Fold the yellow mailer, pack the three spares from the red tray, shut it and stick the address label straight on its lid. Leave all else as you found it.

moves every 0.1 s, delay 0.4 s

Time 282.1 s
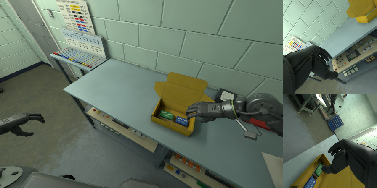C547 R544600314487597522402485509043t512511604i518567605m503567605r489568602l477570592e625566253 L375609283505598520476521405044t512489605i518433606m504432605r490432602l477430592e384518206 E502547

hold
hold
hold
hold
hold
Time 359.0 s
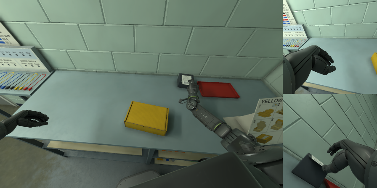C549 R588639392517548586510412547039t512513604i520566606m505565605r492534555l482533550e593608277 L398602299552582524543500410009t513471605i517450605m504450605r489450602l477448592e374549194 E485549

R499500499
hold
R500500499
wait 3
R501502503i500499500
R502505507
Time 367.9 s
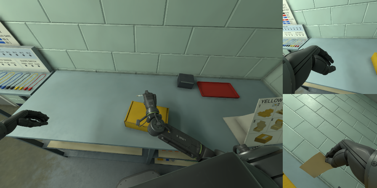C549 R499617344484552584490415551000t513535603i520541605m505542605r492536548l482535543e574624261 L398602299552582524543500410009t513471605i517450605m504450605r489450602l477448592e374549195 E485549

R459500480499494500500
R475500487
R489500493500498500500
hold
R501499499500499501500
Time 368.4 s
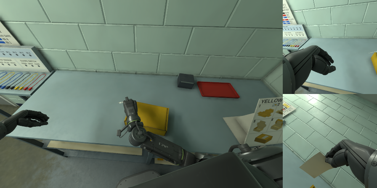C549 R474617333474553581484415550000t513535603i520541605m505542605r492536548l482535543e559627261 L399602299552582524543500410009t513471605i517450605m504450605r489450602l477448592e374549195 E485549

R502499500
hold
B500500499
B499502493
B496506481
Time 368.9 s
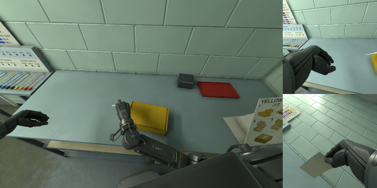C549 R469617331472553580483415550000t513535603i520541605m505542605r492536548l482535543e556628260 L399602299552582524543500410009t513471605i517450605m504450605r489450602l477448592e374549195 E485549

B494511466
B492516453
B490520442
Ri494482491r499500499 B489522433
B488524427
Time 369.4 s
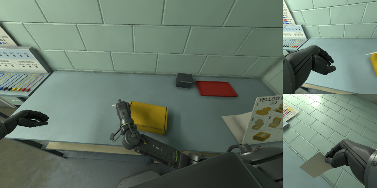C549 R469617331472553580483415550000t513535603i520541605m505542605r492536548l482535543e556628258 L398602299552582524543500410009t513471605i517450605m504450605r489450602l477448592e373549196 E485549

B487525425
B487525425
B488525427
B489523432
B491520441
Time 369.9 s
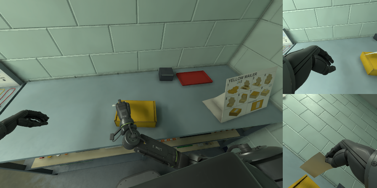C549 R469617331472553580483415550000t513535603i520541605m505542605r491536547l482535543e557628260 L398602299552582524543500410009t513471605i517450605m504450605r489450602l477448592e374549195 E485549

B492516452
B494511465
B496506478
hold
hold
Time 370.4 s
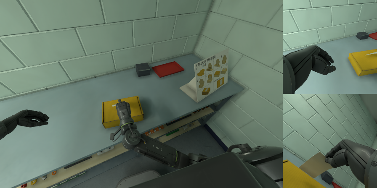C549 R469617331472553580483415550000t513535603i520541605m505542605r491536547l482535543e557628260 L399602299552582524543500410009t513471605i517450605m504450605r489450602l477448592e374549197 E485549

hold
hold
hold
hold
hold
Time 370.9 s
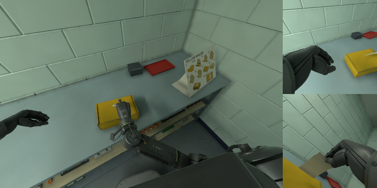C549 R469617331472553580483415550000t513535603i520541605m505542605r491536547l482535543e557628261 L399602299552582524543500410009t513471605i517450605m504450605r489450602l477448592e374549195 E485549

R500500501 L507501505501504502500
R499500503500501499500 L512504511502508504500
R498501505500502499500 L518507517504514506500
R497502507501502499500 L522509522505517508500
R497502508501502499500 L525509524505519509500
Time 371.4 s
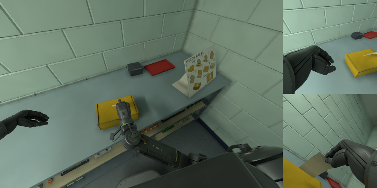C549 R469617331472553580483415550000t513535603i520541605m505542605r491536547l482535543e557628261 L399602299552582524543500410009t513471605i517450605m504450605r489450602l477448592e374549195 E485549

R497502508501502499500 L526509525505519510500
R497502508500502498500 L526509525506520509500
R497501507500502498500 L527510525506520509500
R496502507500503498500t506533479i494484491 L526510525506520509500
R496502508501503499500 L526510525505519509500
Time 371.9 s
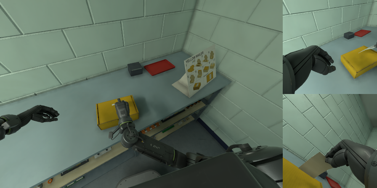C549 R468618334475553581483415550000t513535603i520541605m505542605r491536547l482535543e554628262 L406606307548586518521508403009t513471605i517450605m504450605r489450602l477448592e372555207 E485549

R496502508501502499500 L526510524505519509500
R497501508501502499500 L526510524506519510500
R497502507500502499500 L527509524506520510500
R498502506500502499500 L527509525506520510500
R498503505 L527509524505520509500e511512539
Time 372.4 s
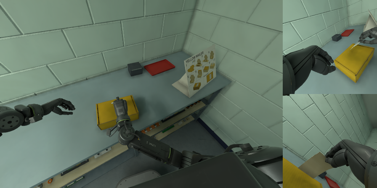C549 R466619338480553583482415550000t513535603i521541605m505542605r491536547l482535543e549628263 L418611319539591511487518402009t513471605i517450605m504450605r489450602l477448592e372563223 E485549

R499503504501501499500 L526510524506519509500e513510540
R499503502 L526510524506519509500
R500503501 L526510524506519509500
R501503500 L526510524505520509500
R501503500 L526510524506520510500
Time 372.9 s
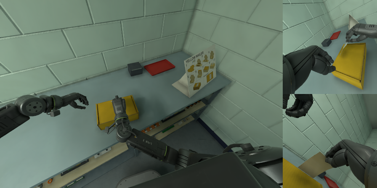C549 R464620341483553583482415550000t513535603i521541605m505542605r491536547l482535543e546627265 L429616330529595508456521413009t513471605i517450605m504450605r489450602l477448592e375570239 E485549

R501503499 L527510524506519510500
R501503498 L526510523506518509500
R503508494 L524511519504513506500
R505513489 L521514514
R506517486 L520516510
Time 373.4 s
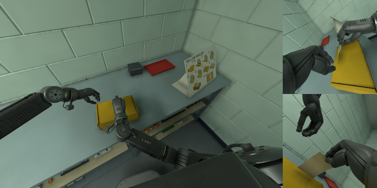C549 R464622341483552584482415550000t513535603i521541605m505542605r491536547l482535543e546627265 L438620340519598509432520430009t513472605i517450605m504450605r489450602l477448592e384574255 E485549

R506519485 L519517508
R505520486 L519517508
R504521488 L518517508
R504519491 L516515507
R503516493 L514512506
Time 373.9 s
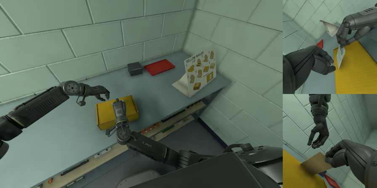C549 R465627337483552584482415549000t513535603i521541605m505542605r491536547l482535543e548628262 L448627348514598510421517441009t513472605i517450605m504450605r489450602l477448592e392578265 E485549

R502510495 L511511504
L510512503
L510516502e510505506
L510519502
L508519502
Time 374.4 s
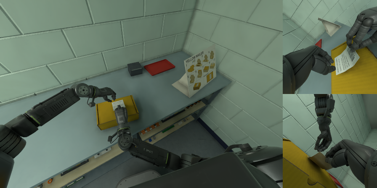C549 R466635334483552584482415549000t513535603i521542605m505542605r491536547l482535543e550628259 L454633351514598510421517441009t513472605i517450605m504450605r489450602l477448592e397582269 E485549

L506517500
L503514499
Rt504525486i495487494m499488492 L501511499
Rt501509497i498496499m500496498
Rt500499500i500501500m500501500 Lt499501500
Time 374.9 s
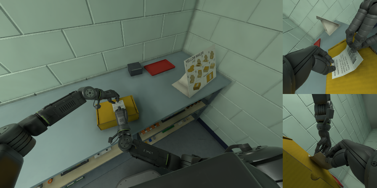C549 R466636333483552584482415549000t513535603i521542605m505542605r491536547l482535543e550628259 L457641352514598510421517441009t513472605i517450605m504450605r489450602l477448592e401585271 E485549

Rt500499500i501501500 L502506500t499502501
Rt500498500i501504501m500501500 L502506500t499503501
Ri501504500m500502500 Lt499504501
Rt500495500i501510501m500507500r500499501l500500501 Lt498504501
Rt500487500i500510499m500512500 Lt498505501
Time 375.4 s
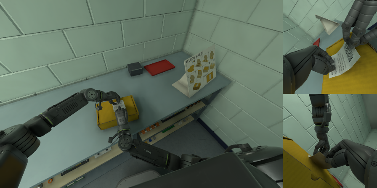C549 R466636334483552584482415549000t513533604i520542605m505544605r491536547l482535543e550628260 L457643353514598511421517441007t513469604i517450605m504450605r489450602l477448592e402586272 E485549

Rt500480500i501517499m500514500r500498505l501498504
Rt500481499i499513498r500499504l501497504 Lt498506502
Rt500486499m500506500l501499504
Rr500500502l500500503
Rt499496500 Lt497507502
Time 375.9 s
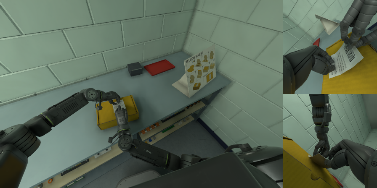C549 R466636334483552584482415549020t513521604i521552606m505555605r491535549l482534544e549628260 L457643353514598510421517441007t513469603i517450605m504450605r489450602l477448592e402586272 E485549

Rt499502501r500500502
Rt500509501l500500501
Rt500509501r500500502 Lt497508502
Rt500507500l501500501
Rt500503500 Lt497509502
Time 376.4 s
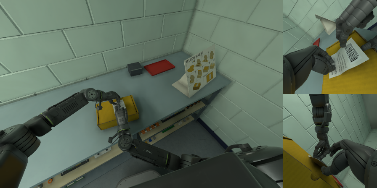C549 R466636334483552584482415549041t513507603i520561605m505561605r491534553l482533549e549628260 L457643353514598510421517441007t513469604i517450605m504450605r489450602l477448592e402586272 E485549

R501500498
R504500489
R508500478 Lt497510501
R513502465499500500500 Lt496510501
R516506458498500500500e522502477
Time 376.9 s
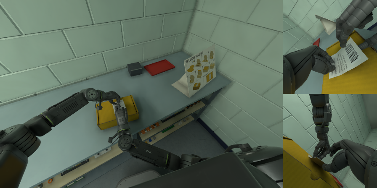C549 R466636334483552584482415549031t513517604i520561605m505561605r491534555l482533550e549628260 L458643353514598510421517441007t513470604i517450605m504450605r489450602l477448592e402586272 E485549

R515520461493498500500 Lt496510502
R512534472489496500500
R508544485486494501500 Lt497510502
R505545495486494501500 Lt497511502
R501535503489496501500
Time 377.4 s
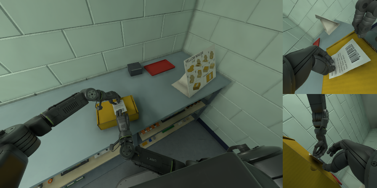C549 R470637322483554583482416551031t513517604i520561605m505561605r491534555l482533550e556629252 L458643353514598510421517441008t513470604i517450605m504450605r489450602l477448592e402586272 E485549

R499522508
R498510507497499500500
R499504504
Lt497511502
Lt496512502
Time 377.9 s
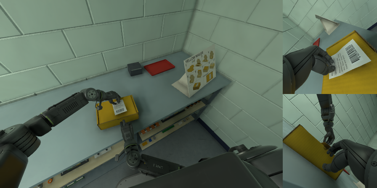C549 R472654317476567570479426564031t513517604i520561605m505561605r491534555l482533550e560628251 L458643353514598510421517441008t513471604i517450605m504450605r489450602l477448592e402586272 E485549

hold
hold
hold
R499500501
R499501501
hold
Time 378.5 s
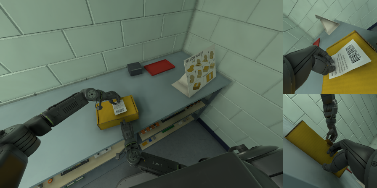C549 R472656318476568569478427564031t513517604i520561605m505561605r491534555l482533550e559629252 L458643353514598510421517441008t513471604i517450605m504450605r489450602l477448592e402586272 E485549

Lt496513502
hold
Lt496513503
hold
R499500502 L500507495
R498500505 L501507488
R498500505 L503507480t497514501
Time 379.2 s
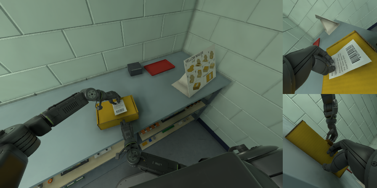C549 R472656318476568569478427564031t513517604i520561605m505561605r491534555l482533550e559629252 L458643353514598511421518441008t513471605i517450605m504450605r489450602l477448592e402586272 E485549

R498500503 L505507472t500515501
L508506465t504517502
R500499499 L511506462499500500500t507516502
L512507462t510513502e486499485
L512508464t510510502
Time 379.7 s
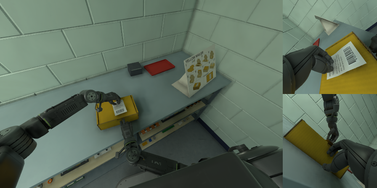C549 R471656319476568569478427565031t513517604i520561605m505561605r491534555l482533550e558629252 L459643348514598511421518441007t505470604i517450605m504450605r489450602l477448592e399586268 E485549

L510504473t512508502
L507497485t511507502
L504492507t511505502
L501490533t507502501
L499492552t498494499
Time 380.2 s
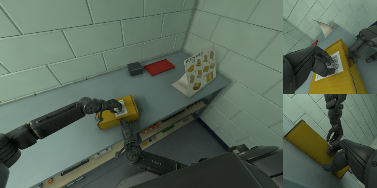C549 R471656319476568569478427565031t513517604i520561605m505561605r491534555l482533550e558629252 L463643334513599511421517441014t510477605i517450605m504450605r489450602l477448592e392585262 E485549

R501500500500499500500 L497496561t495491499
L497503552t494492499
L499509532
L503511507
R500499498 L506508487
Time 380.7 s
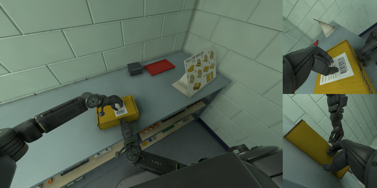C549 R471656319476568569478427565031t513517604i520561605m505561605r491534555l482533550e559629252 L463641350514599510421517441012t515475605i517450605m504450605r489450602l477448592e400585270 E485549

L509507474e486499490
L511506468t503502500
L512505465t504505501
L513505464t504507502
L512504464t505508502
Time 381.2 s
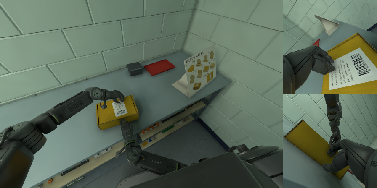C549 R471656319476568569477427564031t513517604i520561605m505561605r491534555l482533550e559628253 L464643353514598511421517441005t509467603i517450605m504450605r489450602l477448592e404586273 E485549

L512504464t505509503
R506493496 L507495471t504511503
R516482491 L500478482t503511503
R526472491t500499500i500502500m500502500 L488463491t502514502i500496500m500496500r500496500l500496500
R532467498 L478455495t499503500e478473490
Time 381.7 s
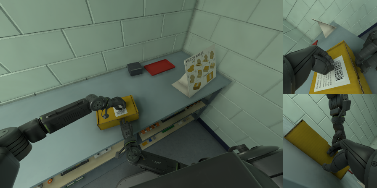C549 R471656319476568569478427564031t513517604i520561605m505561605r491534555l482533550e559628252 L469643337514598511421517441005t513467603i517450605m504450605r489450602l477448592e397585267 E485549

R535467506t500497500i500503500m500503500 L467459494t498501499i500495500m500495500r500495500l500495500
R535467512e533488508 L459466493t497501499i500494500m500494500r500494500l500494500
R535468515t500496500i500503500m500503500e533488511 L454471492t498501499
R535468516e532486513 L452474492t499507500i500492500m500492500r500492500l500492500
R532470515t500497500i500503500m500503500e529486512 L455476492t500503500i500496500m500496500r500496500l500496500
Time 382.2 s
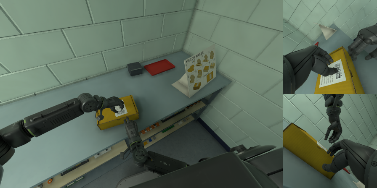C549 R481645318476569569477427565035t513516604i520563605m505563605r491534555l482533550e570626250 L463630334514598511421517441020t514479605i517446605m504446605r489445602l477444592e389578262 E485549

R528474513e524487510 L461479493t500508500i500492500m500492500r500493500l500493500
R520481509e517490508 L472485494r500494500l500494500
hold
R505496502 Lr500498500
hold
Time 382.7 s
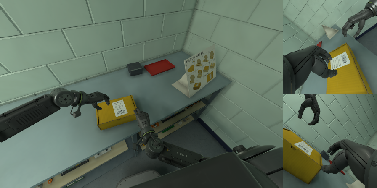C549 R496631325476569569477427565043t513511604i520567605m505568605r491534555l482533550e584620255 L442619330514598511421517441038t513486605i517436605m504435605r489435602l477433592e380571251 E485549

hold
hold
L500499499
hold
R501499499
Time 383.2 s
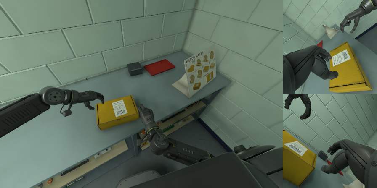C549 R498630326476568569477427564044t513511604i520567605m505568605r491534555l482533550e586619256 L440617330514599510421517441044t512489605i518433605m504433605r489432602l477430592e379570249 E485549

hold
hold
hold
hold
hold
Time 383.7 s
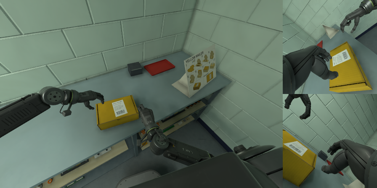C549 R498630326476568569477427564044t513511604i520567605m505568605r491534555l482533550e586619256 L440617330514599510421517441044t512489605i518433605m504433605r489432602l477430592e379570249 E485549

hold
hold
hold
hold
hold
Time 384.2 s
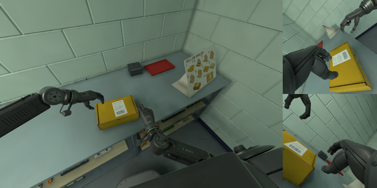C549 R498629326476568569477427564044t513511604i520567605m505568605r491534555l482533550e586619256 L440617330514599510421517441044t512489605i518433605m504433605r489432602l477430592e379570249 E485549

done
